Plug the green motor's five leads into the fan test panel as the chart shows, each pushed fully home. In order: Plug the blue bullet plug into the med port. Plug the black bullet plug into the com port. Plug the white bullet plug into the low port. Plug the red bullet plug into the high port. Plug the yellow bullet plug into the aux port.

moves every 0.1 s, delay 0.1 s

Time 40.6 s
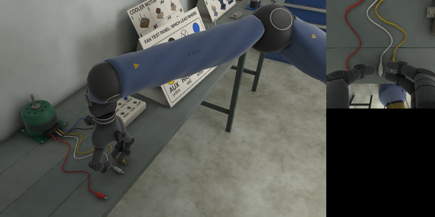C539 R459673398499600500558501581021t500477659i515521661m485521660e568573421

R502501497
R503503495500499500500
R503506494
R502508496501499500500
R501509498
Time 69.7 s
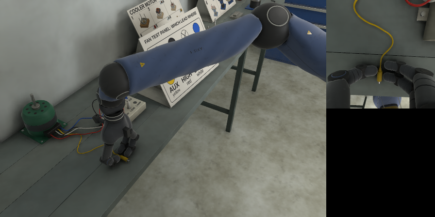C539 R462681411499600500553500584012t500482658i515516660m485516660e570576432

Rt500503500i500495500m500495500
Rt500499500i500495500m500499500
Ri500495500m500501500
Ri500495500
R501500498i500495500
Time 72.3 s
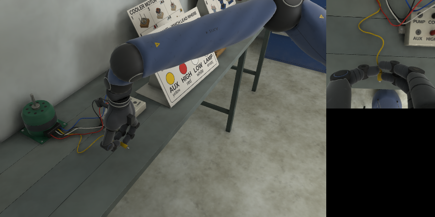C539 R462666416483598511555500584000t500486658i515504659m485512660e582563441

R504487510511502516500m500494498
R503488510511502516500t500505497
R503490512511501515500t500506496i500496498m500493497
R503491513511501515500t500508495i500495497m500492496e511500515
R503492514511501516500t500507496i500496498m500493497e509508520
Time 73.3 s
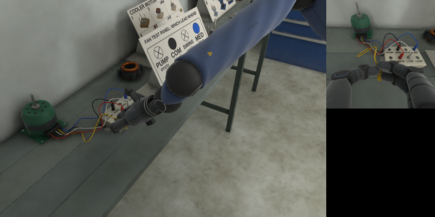C539 R463657432436562546559501581000t500486659i515502659m485512660e593559456

R499502517511502515500m500489495
R497501514511502516500
R497502513512501516500e488526506
R496503514512501516500e486533508
R495505516511502515500e483529500
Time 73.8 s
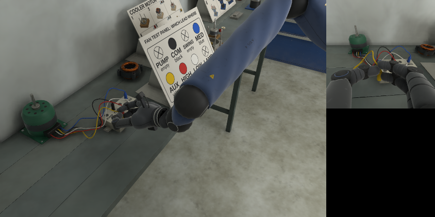C539 R461658441424532556560503580000t500487659i515502659m485511660e589570459

R492504514510502514500e482524494
R491504512508501511500e487527501
R492505511506501508500e493530510
R492504511e498522511
R491503509502500502500e500515509
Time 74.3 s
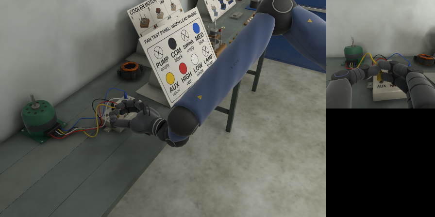C539 R456660448421509561561504579000t500487659i515502659m485511660e584582461

R494502505t500511493i500493496m500490495e502510508
R497501503t500512493e503507507
R499499501t500511493
Rt500508496i500496498m500493497
Rt500506496i500497498m500494497
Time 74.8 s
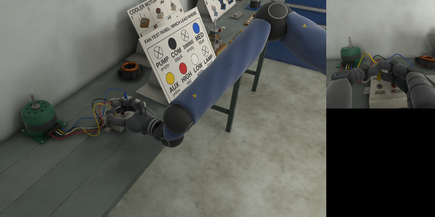C539 R453661451421507561561504579000t500487659i515502659m485511660e585585464

hold
hold
R502501498502500497500e500502501
R503504497503499495500e500505503
R502505497502499496500e500508505
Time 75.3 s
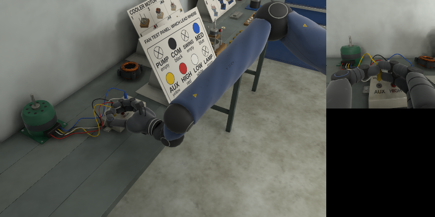C539 R454662451421509561561500579000t500486660i515502660m485511660e586586465

R501504498e500511506
R501503499
R501504499500500500500
R501506499
R501508499t500508495i500496497m500493497
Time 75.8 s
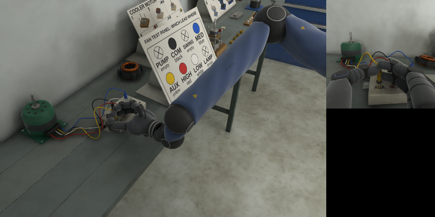C539 R454665450421510561561498579000t500486659i515502660m485511660e586590467

R501510500t500509495i500495497m500492497
R501511500t500510494i500494497m500491496
R501509499t500511493i500493496m500490495
R501507499t500512492i500492495m500489494
R501504499t500513492
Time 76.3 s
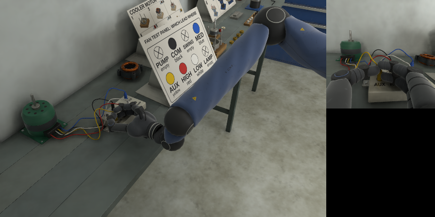C539 R454666451421510561561499579000t500486659i515502660m485511660e585591467

R501500500
hold
hold
R502500499m500489495
Rt500508494i500499497m500494496
R501500499t500498497i500510499m500503498
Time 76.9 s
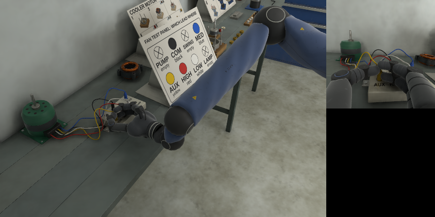C539 R454666451421510560561498580000t500486660i515502659m485511660e585590467

Rt500492499i500518500m500509499
Rt500491500i500518501m500510500
Rt500491502
Rt500497500i500505501
Rm500502501
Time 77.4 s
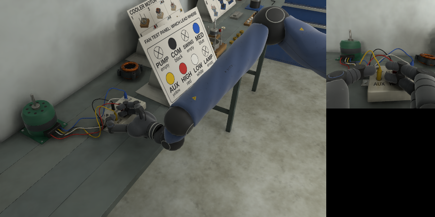C539 R454667451421510560561498579022t500476659i515521660m485521659e585590467

R502498498
R506497494t500501500
R510495490
R514492486499500499500
R516488482498501497500m500499500
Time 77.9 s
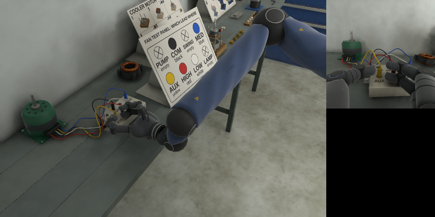C539 R457665448421511560560498580021t500478658i515521660m485521660e586592468

R515482476495501493500e499492496
R513476470491500489500t500495500i500504500m500504500e500466484
R510469465490501487500t500487500i500513500m500513500e503442472
R507467465490501486500t500483506i500517506m500517506e505435464
R502467468490501487500i500513506e508439465
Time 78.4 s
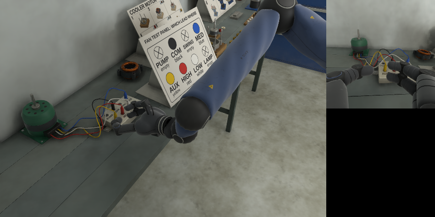C539 R464654433425534557560498580042t500467660i515532661m485531661e587571458

R499469474491501489500e508457475
R498475480493500491500e505479487
R498480485495500494500e503490494
R499486489497500496500e501492493
R499490492498500497500e501491492
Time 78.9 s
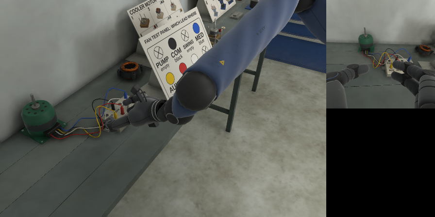C539 R463643423431550553560499580056t500460665i515538666m485538666e591557449

R499494495e500495495
hold
hold
hold
hold
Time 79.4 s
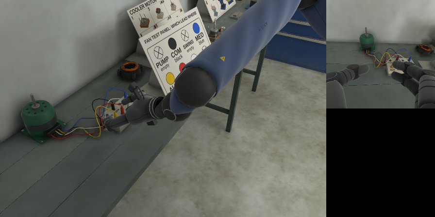C539 R463642422432551552560499580056t500460664i515538666m485538666e591555447

R501498498
hold
hold
hold
hold
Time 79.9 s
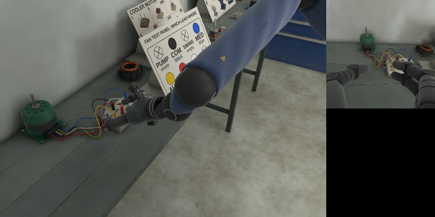C539 R463642422432551552560499580056t500460664i515538666m485538666e591555447

hold
hold
hold
hold
hold
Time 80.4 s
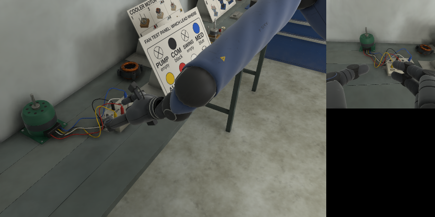C539 R463642422432551552560499580056t500460664i515538666m485538666e591555447

done
